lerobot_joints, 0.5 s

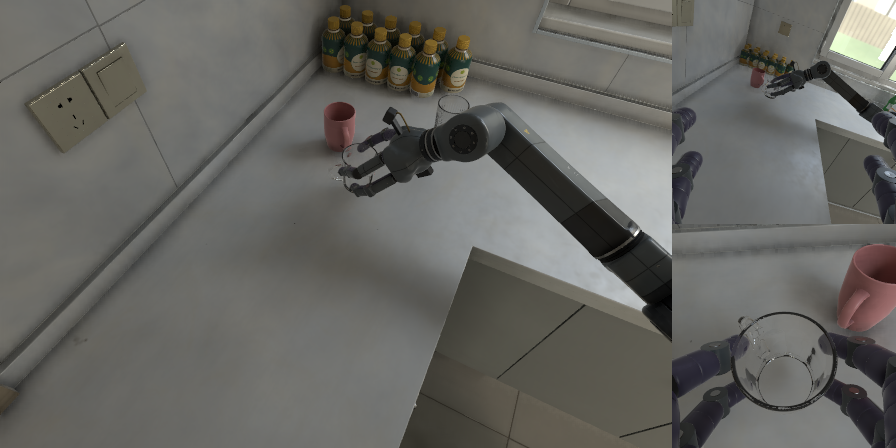R joints -9 44 32 93 -120 59 -110, 657 -606 84, 75 -3 -66, -4 -100 0, 62, tips 22 -40 176, 22 41 176, -22 41 176, -22 -40 176. L joints 32 28 -8 91 -73 88 -132, 614 89 320, 2 -98 -22, -95 -8 30, 151, tips 22 88 176, 22 -88 176, -22 -88 176, -22 88 176. Torso joints 580. Camera 429 -50 686, 27 -53 -80, -89 -46 0
{"right_j1.pos": -8.7, "right_j2.pos": 44.5, "right_j3.pos": 31.8, "right_j4.pos": 92.8, "right_j5.pos": -120.2, "right_j6.pos": 59.5, "right_j7.pos": -110.4, "right_grip.pos": 41, "right_thumb_x.pos": 22.1, "right_thumb_y.pos": -40.3, "right_thumb_z.pos": 175.8, "right_index_x.pos": 22.1, "right_index_y.pos": 41.0, "right_index_z.pos": 175.8, "right_middle_x.pos": -22.1, "right_middle_y.pos": 40.7, "right_middle_z.pos": 175.7, "right_ring_x.pos": -22.1, "right_ring_y.pos": -40.4, "right_ring_z.pos": 175.9, "left_j1.pos": 31.6, "left_j2.pos": 28.4, "left_j3.pos": -7.5, "left_j4.pos": 91.0, "left_j5.pos": -72.8, "left_j6.pos": 88.2, "left_j7.pos": -132.1, "left_grip.pos": 100, "left_thumb_x.pos": 22.1, "left_thumb_y.pos": 87.6, "left_thumb_z.pos": 175.9, "left_index_x.pos": 22.1, "left_index_y.pos": -87.7, "left_index_z.pos": 175.8, "left_middle_x.pos": -22.1, "left_middle_y.pos": -87.7, "left_middle_z.pos": 175.8, "left_ring_x.pos": -22.1, "left_ring_y.pos": 87.7, "left_ring_z.pos": 175.8, "t1.pos": 579.6}

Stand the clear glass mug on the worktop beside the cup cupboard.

{"right_j1.pos": -8.0, "right_j2.pos": 44.9, "right_j3.pos": 32.5, "right_j4.pos": 93.5, "right_j5.pos": -120.2, "right_j6.pos": 61.1, "right_j7.pos": -109.8, "right_grip.pos": 31, "right_thumb_x.pos": 22.1, "right_thumb_y.pos": -30.6, "right_thumb_z.pos": 174.2, "right_index_x.pos": 22.1, "right_index_y.pos": 26.2, "right_index_z.pos": 173.4, "right_middle_x.pos": -22.1, "right_middle_y.pos": 26.8, "right_middle_z.pos": 173.0, "right_ring_x.pos": -22.1, "right_ring_y.pos": -26.4, "right_ring_z.pos": 173.4, "left_j1.pos": 31.6, "left_j2.pos": 28.4, "left_j3.pos": -7.5, "left_j4.pos": 91.1, "left_j5.pos": -72.8, "left_j6.pos": 88.2, "left_j7.pos": -132.1, "left_grip.pos": 100, "left_thumb_x.pos": 22.1, "left_thumb_y.pos": 87.6, "left_thumb_z.pos": 175.9, "left_index_x.pos": 22.1, "left_index_y.pos": -87.7, "left_index_z.pos": 175.8, "left_middle_x.pos": -22.1, "left_middle_y.pos": -87.7, "left_middle_z.pos": 175.8, "left_ring_x.pos": -22.1, "left_ring_y.pos": 87.7, "left_ring_z.pos": 175.8, "t1.pos": 580.0}
